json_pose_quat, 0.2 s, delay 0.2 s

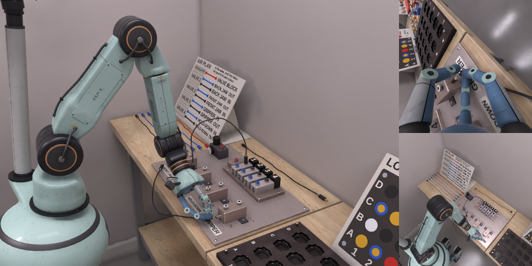R 275 -264 25, -3 -77 -64, 2 64 -77, 11, tips 0 -20 147, 1 0 143, -18 10 150. Camera -279 -1015 755, 53 73 -44, 81 -59 -2
{"arm": {"position": [0.275, -0.264, 0.025], "rotation": [0.008, -0.013, -0.906, 0.422], "gripper": 0.011, "thumb": [0.000, -0.020, 0.147], "index": [0.001, 0.000, 0.143], "middle": [-0.018, 0.010, 0.150]}}

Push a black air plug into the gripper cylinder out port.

{"arm": {"position": [0.276, -0.264, 0.021], "rotation": [-0.003, 0.009, -0.902, 0.431], "gripper": 0.008, "index": [-0.005, 0.002, 0.140], "middle": [-0.010, 0.006, 0.147]}}
